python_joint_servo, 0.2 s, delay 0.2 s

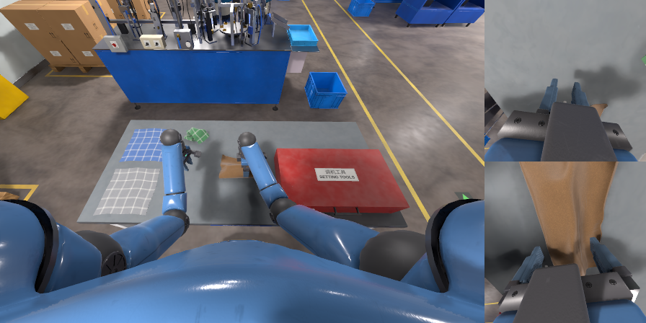R joints -23 24 78 0 -102 -67, 538 -20 858, 1 0 -100, 100 0 1, 94. L joints 8 16 98 0 -112 61, 521 280 902, 3 0 -100, 94 -34 3, 30. Torso joints 705. Base. Head 0 58. Camera 99 0 1616, 53 0 -85, 0 -100 0
right.servo_j([-0.404, 0.412, 1.369, -0.003, -1.777, -1.170])
right.gripper.move(0.094)
left.servo_j([0.147, 0.272, 1.718, 0.003, -1.956, 1.073])
left.gripper.move(0.030)
torso.move(0.705)
base.move(0.000, 0.000, 0.000)
head.move(-0.001, 1.013)

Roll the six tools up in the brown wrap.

right.servo_j([-0.404, 0.408, 1.345, -0.004, -1.748, -1.170])
base.move(0.000, 0.000, 0.001)
